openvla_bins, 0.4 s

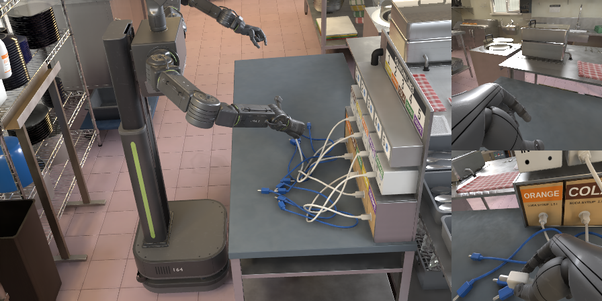R 258 -82 2019, -3 15 99, 97 22 0, 4, tips 11 28 104, 13 51 106, 5 38 53, -8 35 47, -18 35 43. L 165 -484 2420, 47 88 -2, -78 41 -48, 17, tips 13 -19 104, 13 -60 105, 5 -37 62, -8 -34 56, -18 -33 50. Base. Camera 1178, -9 -83 -55

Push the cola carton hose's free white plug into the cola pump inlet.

136 117 121 141 156 168 0 128 128 128 128 128 128 128 128 128 128 128 128 128 128 128 128 128 128 128 128 128 54 128 128 128 128 128 128 128 128 128 128 128 128 128 128 128 128 128 128
